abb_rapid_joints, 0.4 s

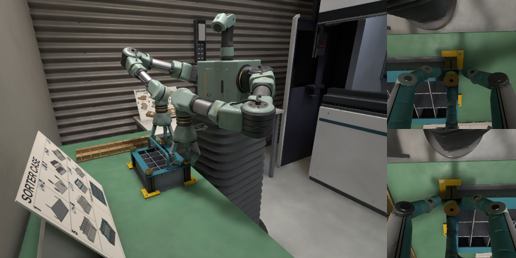R joints 110 22 -125 129 -111 67 -144, 358 -95 92, 0 0 -100, 66 75 0, 42, tips 0 -29 146, 25 15 147, -26 14 146. L joints 76 37 -82 123 -140 118 153, 401 142 93, 0 0 -100, -31 95 0, 42, tips 0 29 147, 25 -15 147, -26 -15 147. Torso joints 405. Base. Camera 840 750 472, -59 -74 -32, -78 63 -3
T_ROB_R: MoveAbsJ [109.7,21.8,-125.2,129.1,-111.1,67.5,-144.5], vmax, fine, tool0;
T_ROB_R: g_MoveTo 42.3;
T_ROB_R: Set_thumb [0.0,-28.9,146.2];
T_ROB_R: Set_index [25.4,14.6,146.5];
T_ROB_R: Set_middle [-25.6,14.2,146.0];
T_ROB_L: MoveAbsJ [75.8,37.2,-81.7,123.2,-139.8,118.2,153.0], vmax, fine, tool0;
T_ROB_L: g_MoveTo 42.2;
T_ROB_L: Set_thumb [0.0,28.8,146.8];
T_ROB_L: Set_index [24.8,-14.8,146.8];
T_ROB_L: Set_middle [-25.7,-14.9,146.6];
Set_torso [405.5];
Set_base [0.0,0.0,0.0];

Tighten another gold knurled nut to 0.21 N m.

T_ROB_R: MoveAbsJ [109.7,21.8,-125.2,129.1,-111.1,67.5,-144.4], vmax, fine, tool0;
T_ROB_R: g_MoveTo 17.1;
T_ROB_R: Set_thumb [0.0,-15.0,143.4];
T_ROB_R: Set_index [10.3,5.8,141.8];
T_ROB_R: Set_middle [-11.4,6.5,142.2];
T_ROB_L: MoveAbsJ [75.7,37.2,-81.8,123.1,-139.8,118.0,152.9], vmax, fine, tool0;
T_ROB_L: g_MoveTo 23.1;
T_ROB_L: Set_thumb [0.0,20.0,146.7];
T_ROB_L: Set_index [16.7,-9.5,146.8];
T_ROB_L: Set_middle [-18.5,-10.6,146.5];
